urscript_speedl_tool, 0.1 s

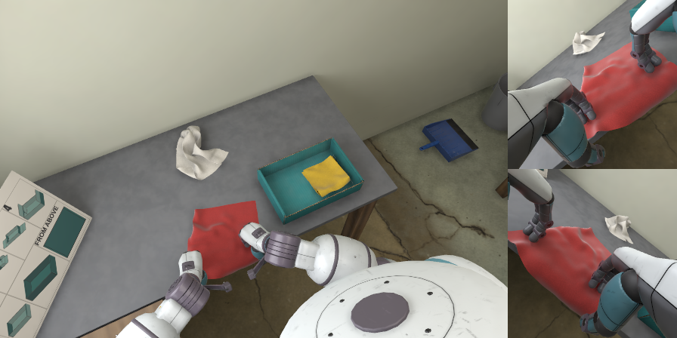R -40 1245 454, 2 100 -3, -55 3 83, 52, tips 21 21 153, 30 94 154, 6 94 154. L -212 1245 371, 0 100 -3, 30 -3 -95, 52, tips 21 -22 153, 30 -92 154, 6 -95 154. Base. Camera 2007, -3 85 52, 100 4 0

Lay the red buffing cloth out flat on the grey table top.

speedl(in_tool([-0.007, 0.027, 0.004, 0.00, 0.00, 0.00]), a=5) # right
rq_move(140) # right
set_thumb([0.000, 0.000, 0.000]) # right
set_index([0.000, 0.000, 0.000]) # right
set_middle([0.000, 0.000, 0.000]) # right
speedl(in_tool([0.006, 0.033, 0.006, 0.00, 0.00, 0.00]), a=5) # left
rq_move(145) # left
set_thumb([0.000, 0.000, 0.000]) # left
set_index([0.000, -0.015, 0.011]) # left
set_middle([0.000, 0.000, 0.000]) # left
set_base([0.000, 0.000, 0.00])
